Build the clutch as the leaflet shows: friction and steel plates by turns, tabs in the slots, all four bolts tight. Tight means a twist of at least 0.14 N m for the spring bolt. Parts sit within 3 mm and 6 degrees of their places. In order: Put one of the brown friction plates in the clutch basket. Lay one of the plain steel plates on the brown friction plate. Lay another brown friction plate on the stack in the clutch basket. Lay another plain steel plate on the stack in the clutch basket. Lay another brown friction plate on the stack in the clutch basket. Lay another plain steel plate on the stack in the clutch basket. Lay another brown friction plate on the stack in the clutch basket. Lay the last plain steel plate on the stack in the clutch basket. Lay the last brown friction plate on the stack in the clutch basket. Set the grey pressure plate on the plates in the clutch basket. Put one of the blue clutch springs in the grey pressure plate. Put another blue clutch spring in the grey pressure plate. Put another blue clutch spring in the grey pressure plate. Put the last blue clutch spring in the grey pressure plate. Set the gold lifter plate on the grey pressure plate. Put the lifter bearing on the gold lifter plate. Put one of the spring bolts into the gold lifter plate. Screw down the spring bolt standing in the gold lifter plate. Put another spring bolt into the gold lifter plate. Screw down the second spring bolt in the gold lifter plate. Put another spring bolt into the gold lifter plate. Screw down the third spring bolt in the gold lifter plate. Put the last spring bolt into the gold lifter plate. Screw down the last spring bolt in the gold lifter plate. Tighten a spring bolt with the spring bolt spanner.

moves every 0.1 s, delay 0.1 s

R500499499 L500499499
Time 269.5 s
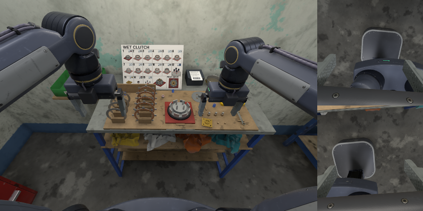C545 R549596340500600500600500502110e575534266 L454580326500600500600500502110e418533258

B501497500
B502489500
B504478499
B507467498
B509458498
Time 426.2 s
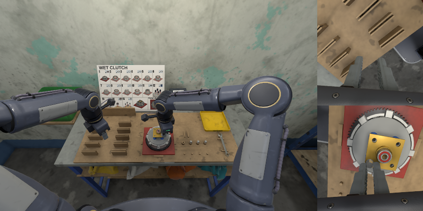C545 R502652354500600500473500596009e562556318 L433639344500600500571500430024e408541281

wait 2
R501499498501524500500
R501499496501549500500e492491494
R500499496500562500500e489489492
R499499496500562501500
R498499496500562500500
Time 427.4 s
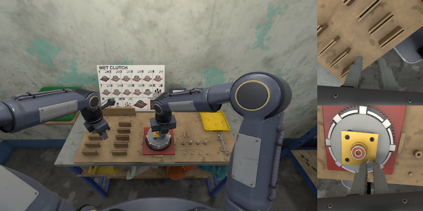C545 R501652351500600500600500508009e550547311 L433639344500600500571500430024e408541281

R499499500500528500505
R500499500500507500500
R502499499500478500500e510504505
R504500498500453500500
R505500499500441500500
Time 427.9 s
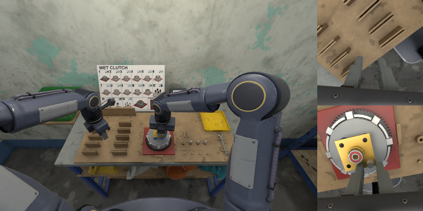C545 R501652351500600500600500497014e548546310 L433639344500600500571500430024e408541281

R504500500500438500500
R503499501500438500500
R503499502500438500500
R503499502500438500500
R502500502500440500500e515514511
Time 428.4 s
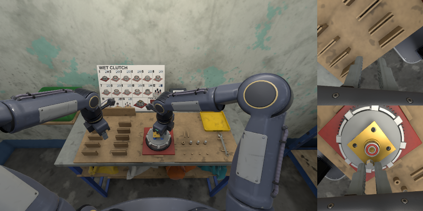C545 R502652352500600500547500588014e556551314 L433639344500600500571500430024e408541280

R501500503501446500500
R501500502501454500486
R500499501500472500500
R501499499500493500500
R500499497500523500500
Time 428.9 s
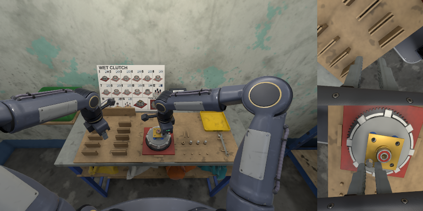C545 R502652354500600500474500596011e562556318 L433639343500600500571500430024e408541280

R500499496500547500500
R500499496500559500500
R499499496500562500500e487489492
R498499496500563500500e487490493
R498499497500562500500e485491492
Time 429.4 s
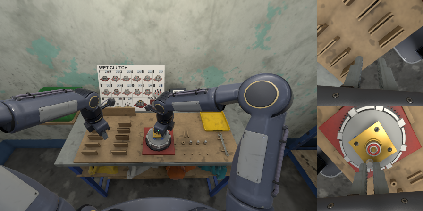C545 R502652352500600500558500582009e557552315 L433639344500600500571500430024e408541281

R497499498500562500500
R497499498501561500500
R497499499501555500500
R498499500501545501515
R499499500500528501505
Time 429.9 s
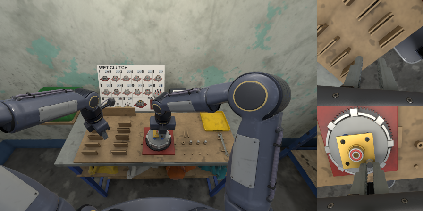C545 R501652351501600500600499499009e549547310 L433639344500600500571500430024e408541281

R500499500500507500500
R502499499500477500500
R504499499500452500500
R505500499500441500500e520509510
R504500500500438500500e520511511
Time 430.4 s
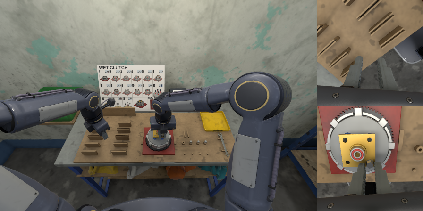C545 R501652352500600500598500519014e549547310 L433639344500600500571500430024e408541280

R504500501500439500500e517511510
R503499502501438500500e516511510
R502499502501439500500
R502500502500439500500
R501500502500446500500
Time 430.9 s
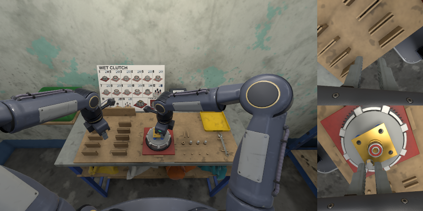C545 R502652353500600500527500596014e559552315 L433639344500600500571500430024e408541280

R501499502500454500486
R500499501501473500500
R501500499500490499500
R500500498500498500500
hold
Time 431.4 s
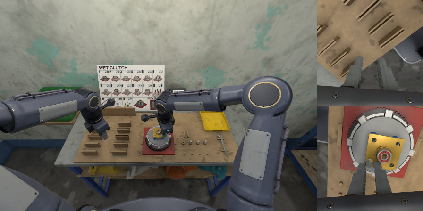C545 R502652354500600500473500596013e562556318 L433639343500600500571500430024e408541280

hold
hold
hold
R500499498500525500500
R500499496500549500500
R499499496500560500500e488489492
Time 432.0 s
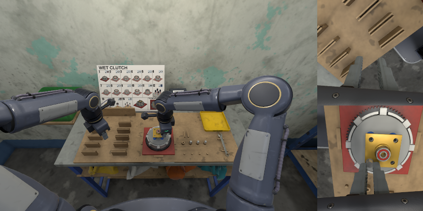C545 R502652353500600500496500600009e561555318 L433639343500600500571500430024e408541281

R499499496500561500500e488490492
R498499496500561500500e486490492
R497499497500561500500
R497499498501562500500
R497499499501561501500
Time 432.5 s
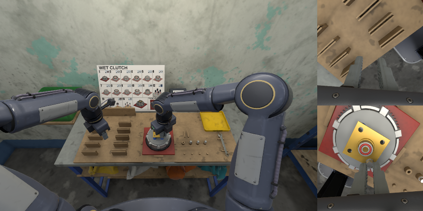C545 R502652351501600500587500549009e554550313 L433639344500600500571500430024e408541281

R497499499501556501500
R498499500500546501515
R499499500500527500505
R500499500500506500500
R502499500501478500500
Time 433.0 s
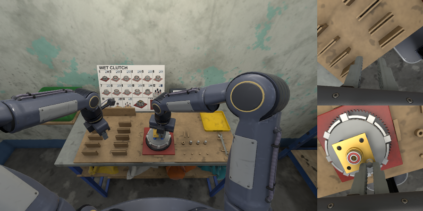C545 R500652351500600500597500476009e547546309 L433639344500600500571500430024e408541281

R504499500501453500500
R505500499500441500500e520510510
R504500499500439500500
R504500501500438500500
R503499501500437499500
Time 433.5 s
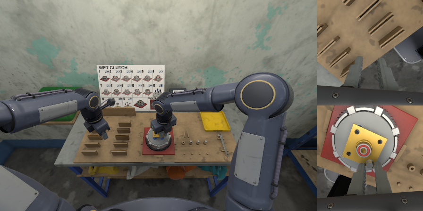C545 R502652352500600500580500559014e554549312 L433639343500600500571500430024e408541280

R503499502500439499500
R502499503500439500500
R501500503500445500500
R500500502501455500486e511512509
R500499500501473500500
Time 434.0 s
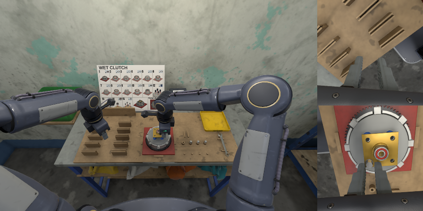C545 R502652353500600500489500599014e561555317 L433639343500600500571500430024e408541280

R501500499500493500500
R501500497500522500500
R501500496500547500500
R500500496500560500500
R499500496500562500500
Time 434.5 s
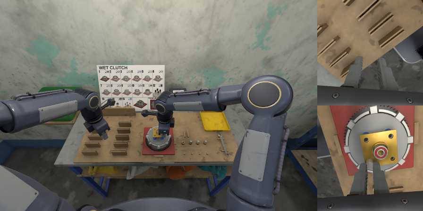C545 R502652353500600500516500599009e561554317 L433639344500600500571500430024e408541281

R498500496500563500500
R498500497500562501500
R497500497500562501500
R497500498500561500500e485493493
R497500499500556500500
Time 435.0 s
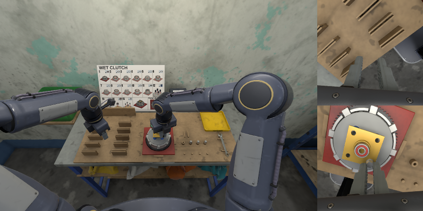C545 R501652351500600500596500528009e552548312 L433639344500600500571500430024e408541281

R498500499500546500515
R499499500500528500505
R500499499500506500500
R502500499501477501500
R504500499501453500500
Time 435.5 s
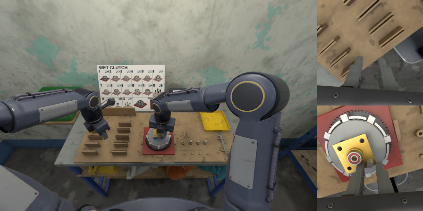C545 R500652351500600500598500480024e547546309 L433639344500600500571500430024e408541280

R505499500500441500500
R504499500500439500500
R503500501500439500500
R503500501500438499500e517513512
R503499502500438500500
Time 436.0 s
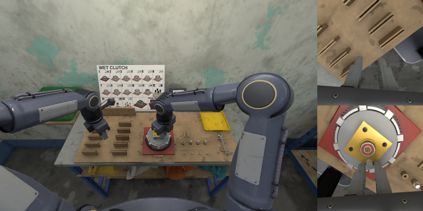C545 R502652352500600500574500568014e555550313 L433639344500600500571500430024e408541280

R502499503500439500500
R501500502500446500500
R500500502501454500486
R500499501501473500500
R500499499500490500500
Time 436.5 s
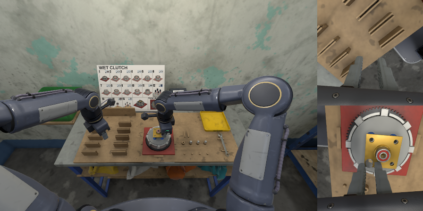C545 R502652353500600500482500598014e562556318 L433639343500600500571500430024e408541280

R500499499500498500500
hold
hold
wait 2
R501500498500525500500
R501500496500549500500
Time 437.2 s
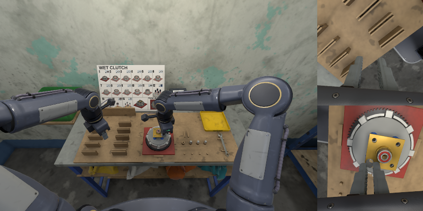C545 R502652354500600500473500596009e562556318 L433639344500600500571500430024e408541281

R500500496500562500500
R499500496500563500500e487489492
R499500496500561500500e487491493
R498500497500562500500e485490492
R497500497500563500500
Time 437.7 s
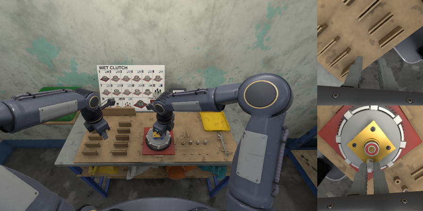C545 R502652352500600500566500575009e556551314 L433639344500600500571500430024e408541281

R497500498500561500500
R497499499500556500500
R498499499501546500514
R499499500501527500505
R500499499500507500500
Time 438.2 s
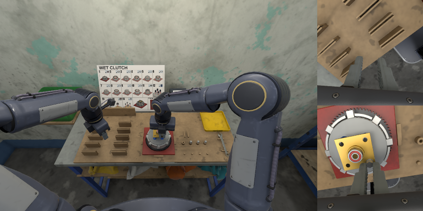C545 R500652351500600500599500484009e548546310 L433640344500600500571500430024e408541281

R502500499500477500500
R504500499500453500500e517508508
R505500499500440500500e521510510
R505499500500438500500
R503499501500438500500
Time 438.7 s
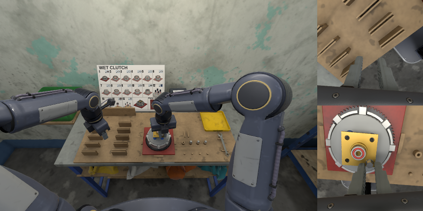C545 R501652351500600500596500529014e552548312 L433639343500600500571500430024e408541280

R503500501500438500500
R502500502500439500500
R502499503500440500500
R501499503500446500500
R501499502500455500486
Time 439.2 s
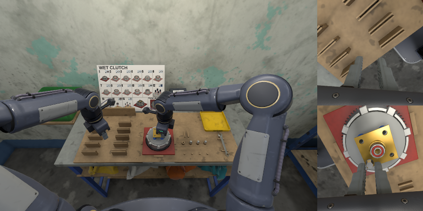C545 R502652353500600500516500599014e560554316 L433639344500600500571500430024e408541280

R500500500501473500500e507508506
R500500499501493500500
R500500498500523500500
R500500496500547500500
R500500496500559500500
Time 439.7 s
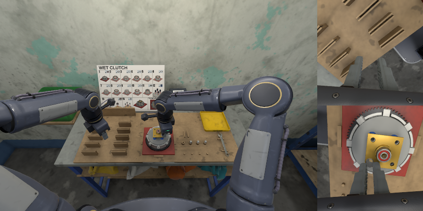C545 R502652353500600500486500599009e562556318 L433639344500600500571500430024e408541281

R499500496500562500500
R498500496500563500500
R497500497500563500500
R497500498500562501500e486492493
R497500498501560501500
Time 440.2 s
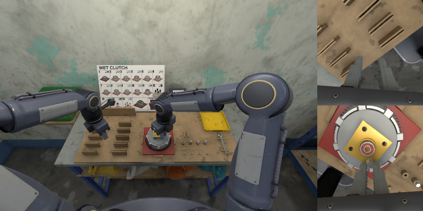C545 R502652352501600500582500558009e554549313 L433639344500600500571500430024e408541281

R497500499501554500500
R498500500500546500515
R499500500500528500505
R500499500500508500500
R502499499500479500500
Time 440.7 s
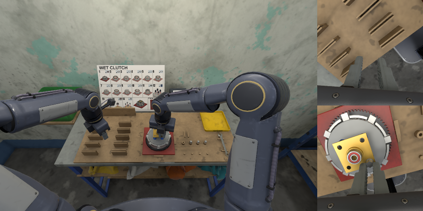C545 R500652351500600500597500476010e547546310 L433639344500600500571500430024e408541281

R504499499500455500500
R504500499500445500500
R503501501500446500500e517510510
R502502501500453500500
R502501501500464500486
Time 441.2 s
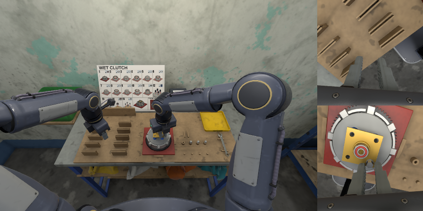C545 R501652352500600500590500543014e553549313 L433639344500600500571500430024e408541281

R501500500501480500500
R501500500500492500500
R500500500500499500500
hold
hold
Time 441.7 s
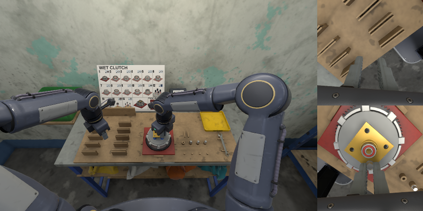C545 R502653352500600500570500572009e555551314 L433639344500600500571500430024e408541281

R500500499501513500500
R500500499501526501500
R499500499500533501500
R499500499500533500500
R500500499500532500500
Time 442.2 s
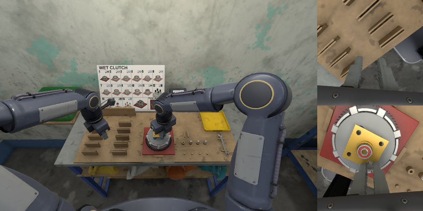C545 R501653352500600500588500548010e553549313 L433639344500600500571500430024e408541281

R500500498500531500500
R500500498500520500500
R500500499500508500500
hold
hold
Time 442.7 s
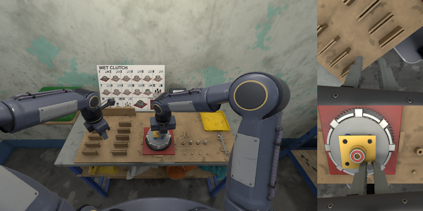C545 R501653352500600500600500509010e550548311 L433639344500600500571500430024e408541281

R501500499500499500514
R501500499500499500506
hold
hold
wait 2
R500497499
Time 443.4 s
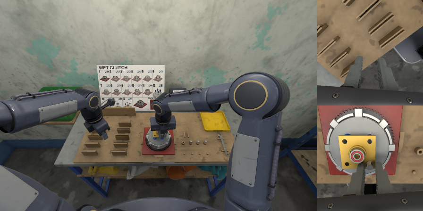C545 R501653352500600500600500510016e550548311 L433639344500600500571500430024e408541280

R500486499
R502475499500499500500
R512478499500492500500
R523491499500484500504
R533504501500478500500
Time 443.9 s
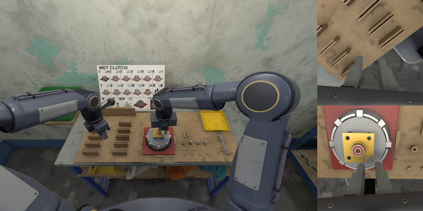C545 R501646352500600500599500511016e553545308 L433639343500600500571500430024e408541280

R536514501500474500500e527506502
R538520501500473500500
R537521501500473500500
R537521501500472500500
R535520500501473500500
